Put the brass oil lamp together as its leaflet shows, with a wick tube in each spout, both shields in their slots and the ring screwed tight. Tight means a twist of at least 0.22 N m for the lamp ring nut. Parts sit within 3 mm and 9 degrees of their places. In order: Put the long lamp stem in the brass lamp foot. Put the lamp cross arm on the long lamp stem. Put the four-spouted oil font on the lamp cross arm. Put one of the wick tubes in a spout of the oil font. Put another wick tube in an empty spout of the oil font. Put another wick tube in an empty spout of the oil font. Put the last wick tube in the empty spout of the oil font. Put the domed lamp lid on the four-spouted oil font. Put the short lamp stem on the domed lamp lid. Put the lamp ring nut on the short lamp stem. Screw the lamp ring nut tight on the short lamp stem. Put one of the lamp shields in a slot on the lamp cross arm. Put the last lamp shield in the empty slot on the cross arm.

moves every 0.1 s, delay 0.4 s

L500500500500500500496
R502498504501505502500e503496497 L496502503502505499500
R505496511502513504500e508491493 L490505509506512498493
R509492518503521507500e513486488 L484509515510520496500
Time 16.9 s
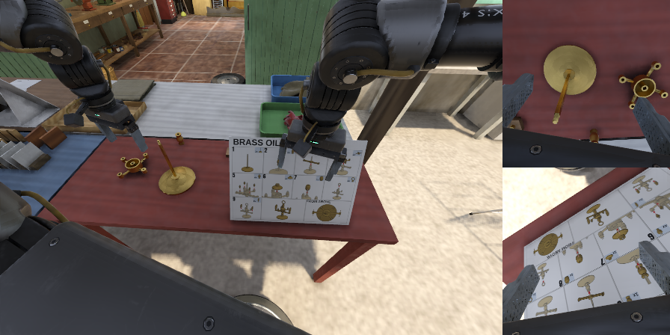C549 R532591329500600500406500535110e583509296 L406594356500600500406500535110e374503307

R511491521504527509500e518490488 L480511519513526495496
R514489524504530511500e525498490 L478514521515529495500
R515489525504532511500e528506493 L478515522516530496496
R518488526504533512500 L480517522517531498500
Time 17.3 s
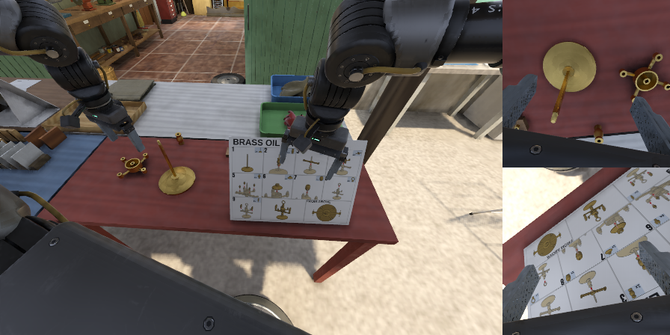C549 R533590331497600502411497545110e584508295 L403595358502600504410500544103e372504306

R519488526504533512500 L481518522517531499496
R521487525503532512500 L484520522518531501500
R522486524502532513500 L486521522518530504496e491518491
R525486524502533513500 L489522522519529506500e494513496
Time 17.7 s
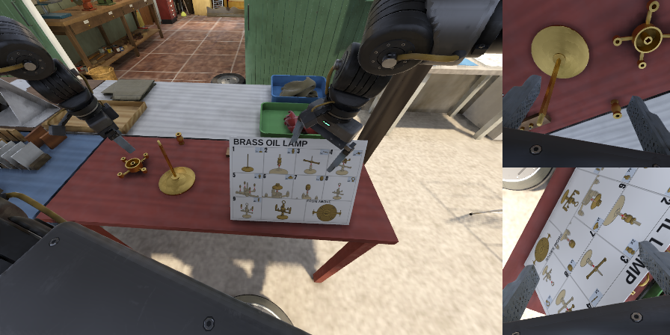C549 R538586341485598510437483575110e592506292 L395600366514597521433494574095e361516299

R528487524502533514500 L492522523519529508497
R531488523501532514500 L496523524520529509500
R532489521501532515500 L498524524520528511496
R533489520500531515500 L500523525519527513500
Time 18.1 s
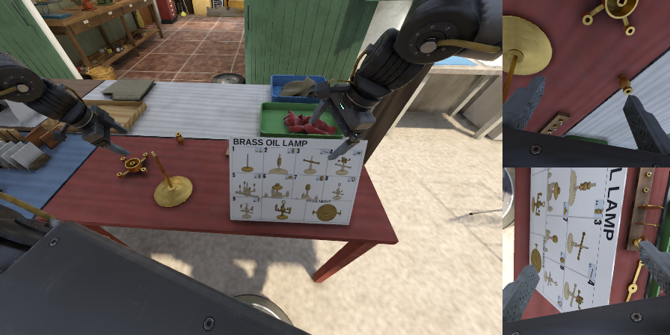C549 R546580350476595522478473594110e603510289 L389608375523591535468473591087e355527294

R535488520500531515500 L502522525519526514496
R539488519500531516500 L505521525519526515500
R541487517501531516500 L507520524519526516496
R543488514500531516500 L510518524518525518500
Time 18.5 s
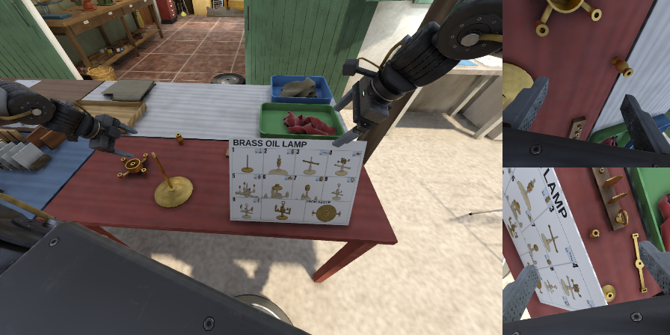C549 R557577359471589535525472593110e613515285 L387618384528583548507449586080e353535294

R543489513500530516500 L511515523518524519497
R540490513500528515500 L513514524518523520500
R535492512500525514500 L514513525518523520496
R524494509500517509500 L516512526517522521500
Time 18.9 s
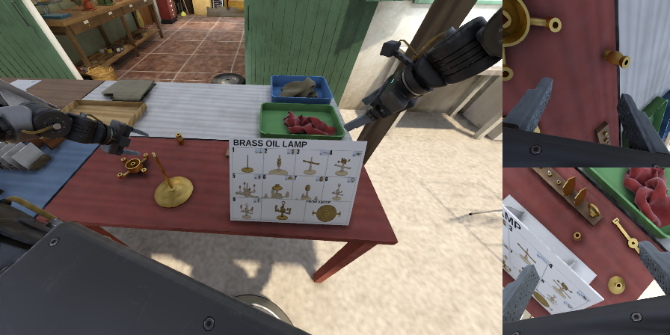C549 R572572366469583547565482574110e622520280 L389626394530576557546436562072e353546298

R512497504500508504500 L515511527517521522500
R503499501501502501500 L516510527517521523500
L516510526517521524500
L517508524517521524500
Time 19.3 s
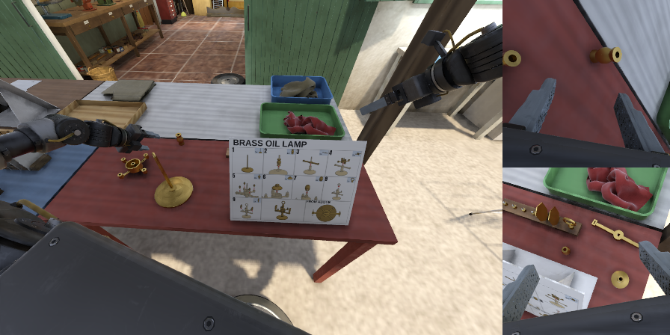C549 R587568371472577557589499545110e628524276 L393632403530570565577442528065e355561301

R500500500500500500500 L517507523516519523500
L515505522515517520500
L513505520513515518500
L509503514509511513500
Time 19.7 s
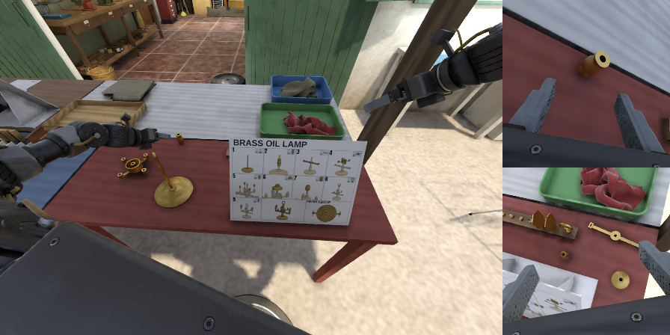C549 R589568372473576559591500542110e630525275 L400636414528564571594467493065e360574306

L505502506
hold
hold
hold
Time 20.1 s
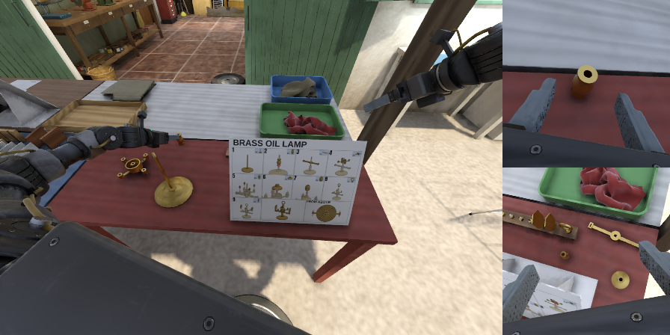C549 R589568372473576559591500542110e630525275 L405638422529558576595496468065e365581311

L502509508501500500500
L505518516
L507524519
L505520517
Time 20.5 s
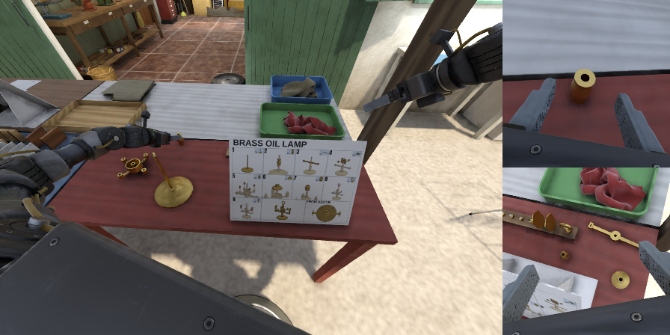C549 R589568372473576559591500542110e630525275 L406638423529557577594500465065e367583312

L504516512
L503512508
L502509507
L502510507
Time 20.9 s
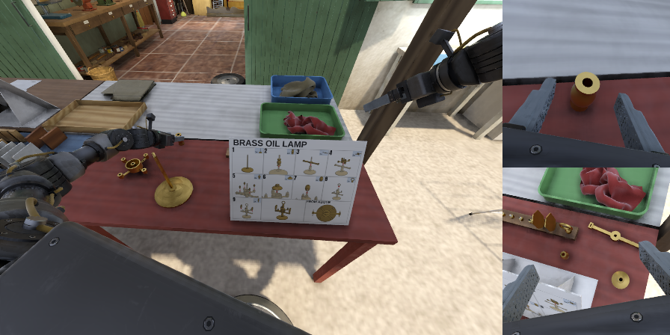C549 R589568372473576559591500542110e630525275 L408645428529557577594500465065e372588315

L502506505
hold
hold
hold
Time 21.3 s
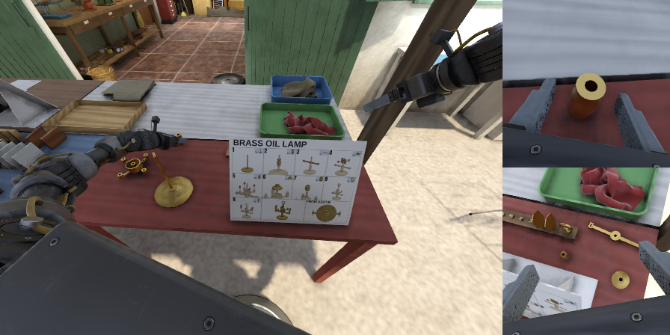C549 R589568372473576559591500542110e630525275 L409650432529557577594500465065e377592319

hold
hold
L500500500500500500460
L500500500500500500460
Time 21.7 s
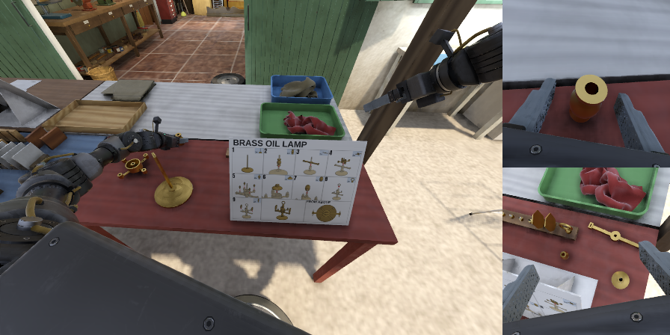C549 R589568372473576559591500542110e630525275 L409651433529557577594500465065e379593320

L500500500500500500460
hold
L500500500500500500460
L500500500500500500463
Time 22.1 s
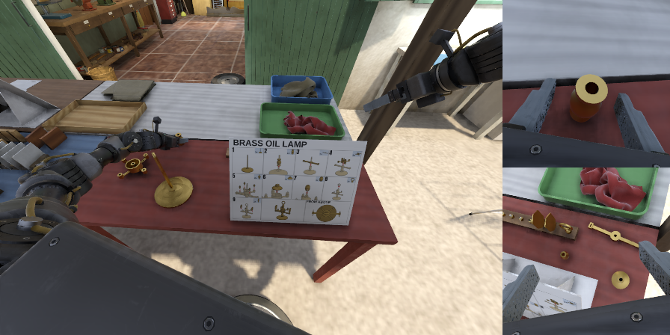C549 R589568372473576559591500542110e630525275 L409651433529557577594500465065e379593320

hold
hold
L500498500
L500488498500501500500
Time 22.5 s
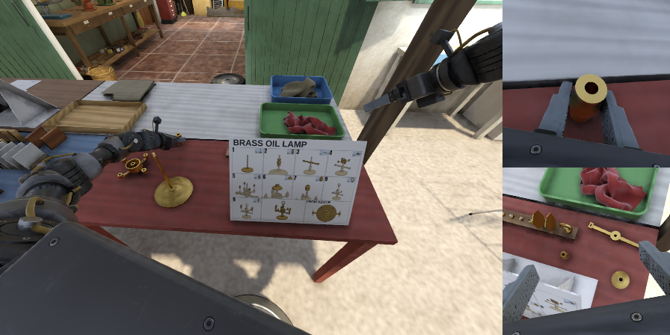C549 R589568372473576559591500542110e630525275 L409651433529557577594500465032e379593320

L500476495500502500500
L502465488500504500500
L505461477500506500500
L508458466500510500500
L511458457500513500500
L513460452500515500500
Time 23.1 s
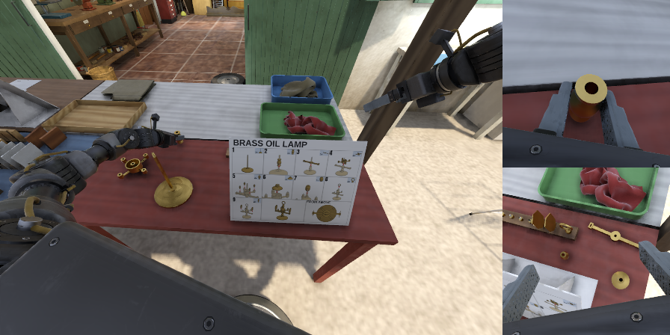C549 R589568372473577558591500542110e630525274 L409646431530557576593500464032e377590319

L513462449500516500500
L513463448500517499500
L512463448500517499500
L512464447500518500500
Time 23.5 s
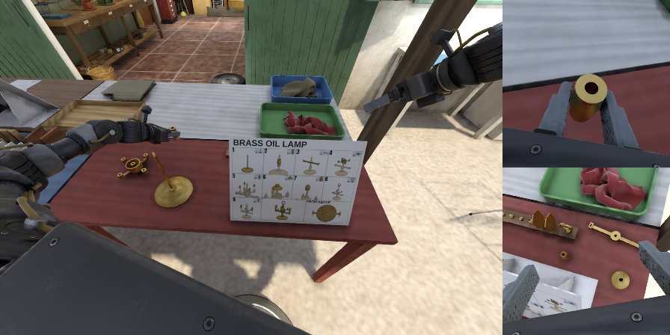C549 R589568372473576558591500542110e630525275 L412631418539557572588500452032e366579312

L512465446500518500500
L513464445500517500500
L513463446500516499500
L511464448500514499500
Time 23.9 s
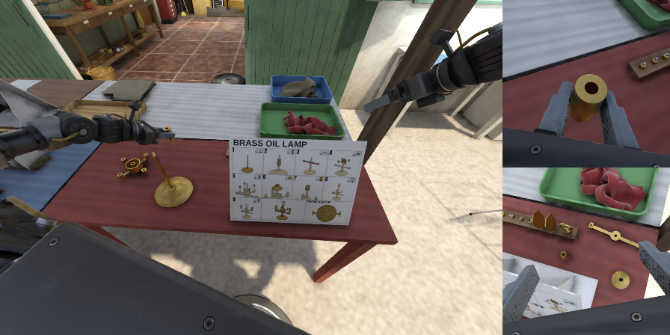C549 R589568372473576558591500542110e630525275 L417617399553557562576500435032e355561302

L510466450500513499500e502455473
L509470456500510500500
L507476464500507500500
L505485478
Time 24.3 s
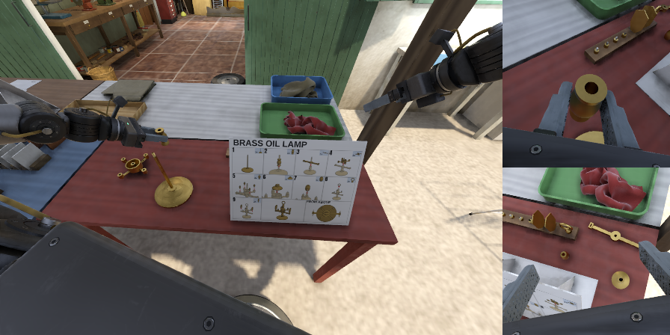C549 R589568372473576558591500542110e630525275 L422603379565557549560501420032e352537293

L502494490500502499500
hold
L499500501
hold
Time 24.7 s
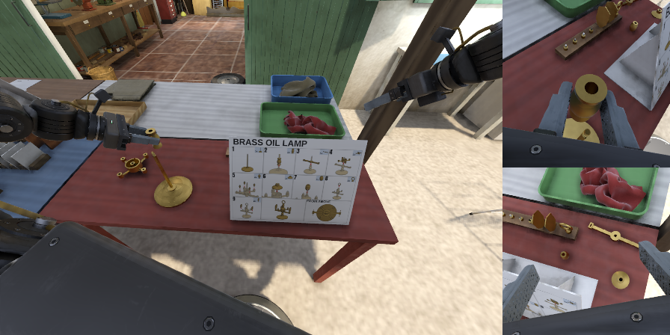C549 R589567372473576559591500542110e630525275 L425592363570558541550501414032e353521284

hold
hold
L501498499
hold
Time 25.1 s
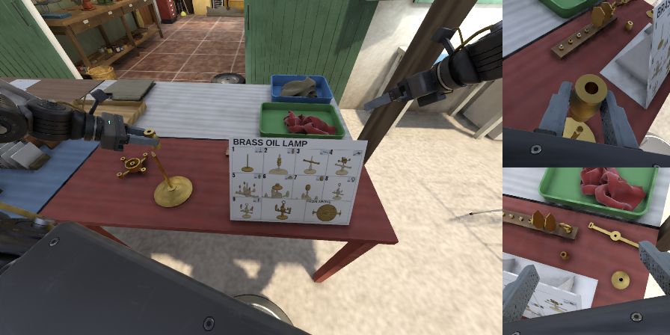C549 R589567372473576558591500542110e630525274 L425592362571557541549500413032e354519282

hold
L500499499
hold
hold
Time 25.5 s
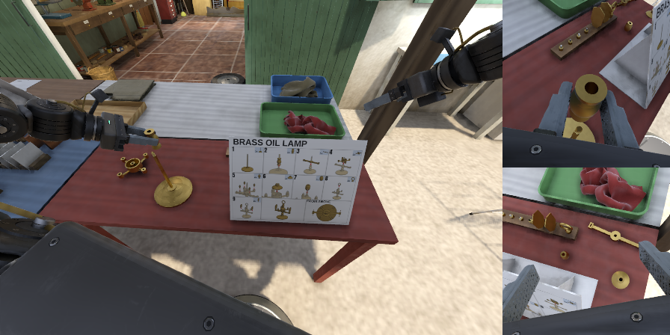C549 R589567372473576559591500542110e629525275 L425592362571557541549500413032e353519282

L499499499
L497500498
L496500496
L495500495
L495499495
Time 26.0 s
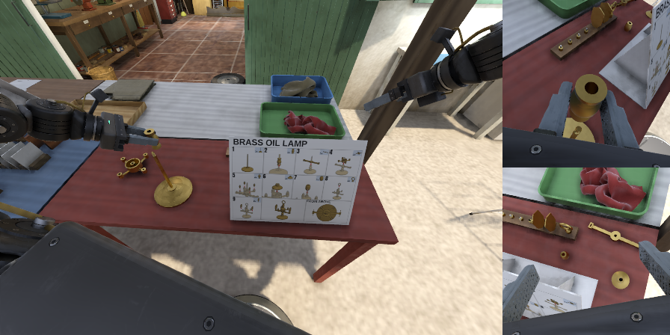C549 R589567372473576559591500542110e630525275 L425592361571557541549500413032e353519282

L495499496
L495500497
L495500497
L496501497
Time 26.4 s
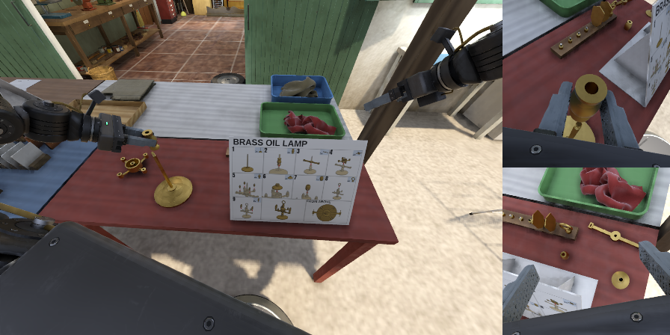C549 R589567372473576559591500542110e630525275 L424592360571557541549500413032e354518281

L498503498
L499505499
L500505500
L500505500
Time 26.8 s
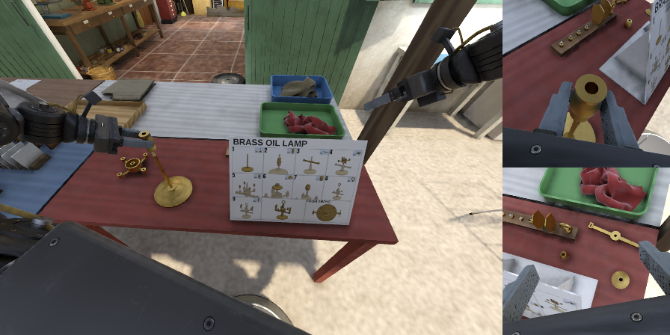C549 R589567372473576559591500542110e630525275 L422592359571557541550500413032e354517279

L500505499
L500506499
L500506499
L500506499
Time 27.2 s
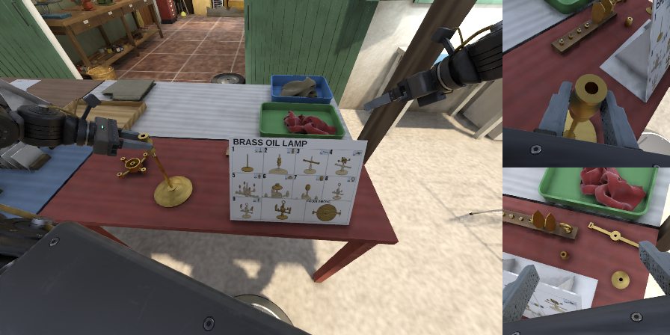C549 R589567372473576559591500542110e630525275 L421594359571557541549500413032e353518279

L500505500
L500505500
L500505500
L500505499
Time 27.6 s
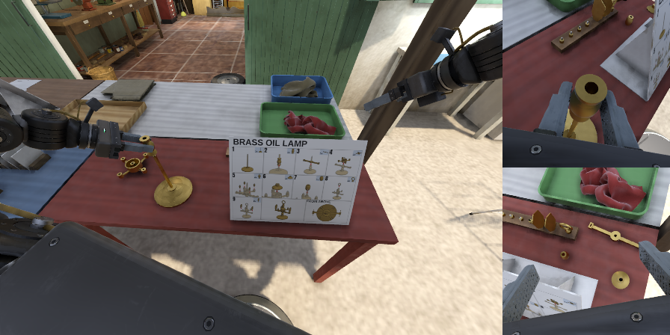C549 R589567372473576559591500542110e630525275 L421596359571557541549500413032e353519280

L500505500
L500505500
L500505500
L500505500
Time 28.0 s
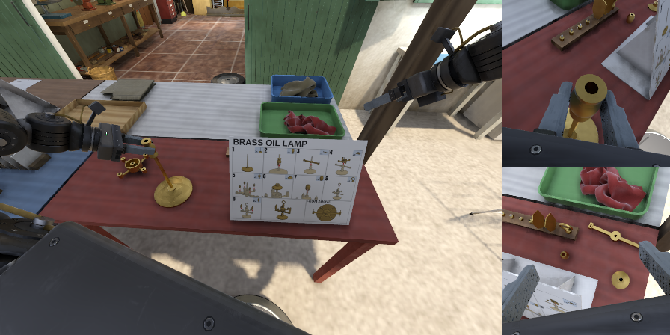C549 R589567372473576559591500542110e630525275 L421599359571557541549500413032e353520281

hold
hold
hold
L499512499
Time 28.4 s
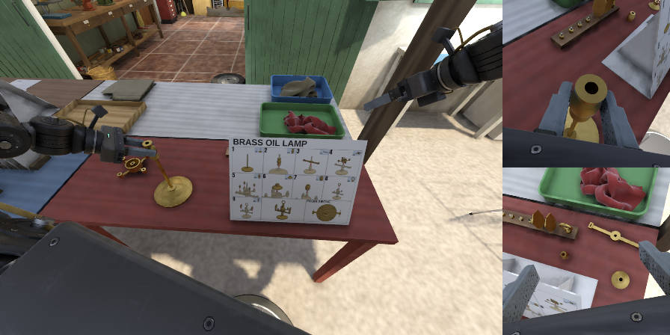C549 R589567372473576559591500542110e629525275 L421600359571557541549500413032e352522282

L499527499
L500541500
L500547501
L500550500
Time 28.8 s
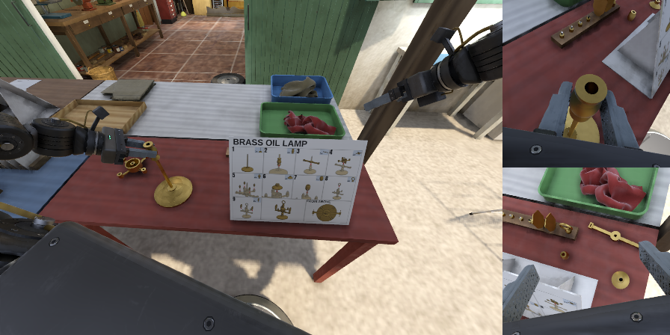C549 R589567372473576559591500542110e629525275 L421602359571557541549500413032e352523283

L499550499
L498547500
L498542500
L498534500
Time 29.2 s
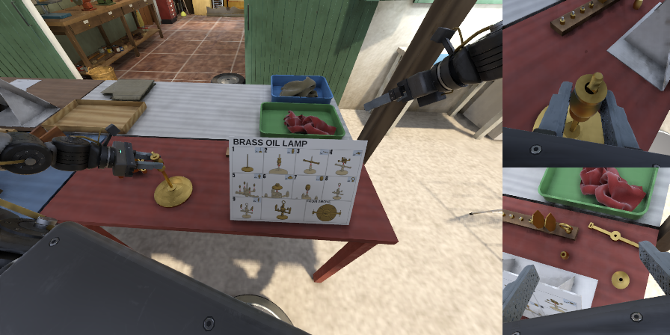C549 R589567372473576559591500542110e630525275 L422617359572557540549500413032e351532288

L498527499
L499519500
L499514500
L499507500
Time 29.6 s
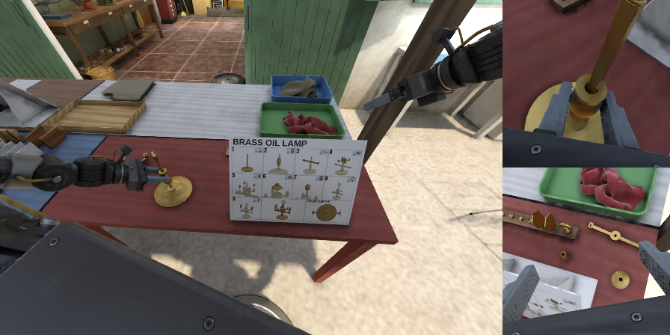C549 R589567372473576559591500542110e629525275 L421635359572557540549500413032e351545293

L499502500500500500524
hold
hold
hold
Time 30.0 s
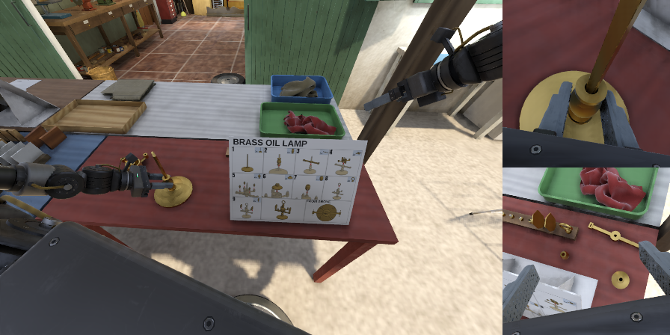C549 R589567372473576559591500542110e629525275 L421643359572557541549500413032e352552296

hold
hold
hold
hold
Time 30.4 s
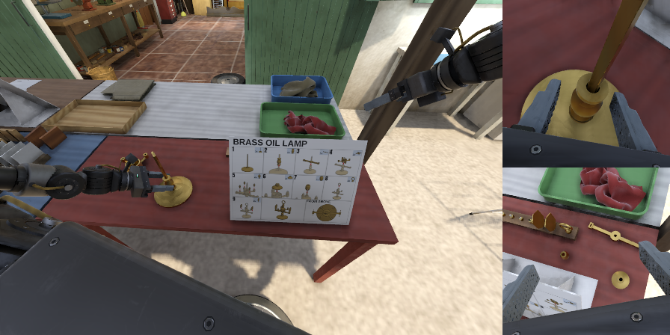C549 R589567372473576559591500542110e630525275 L421643359572557541549500413056e352553296

hold
hold
hold
L500501500
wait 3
L491494496
L482488492
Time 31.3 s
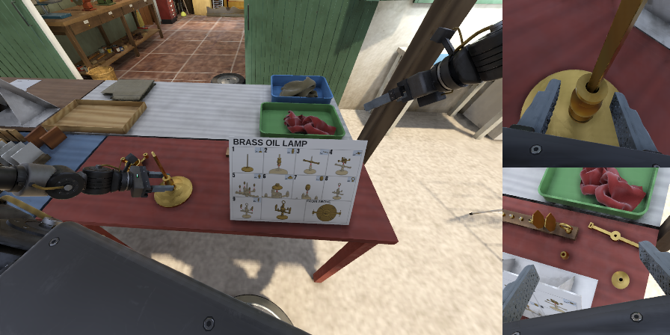C549 R589567372473576559591500542110e629525275 L421643359572557541549500413056e352553296

L476483489
L477482488
L478481488
L481482489
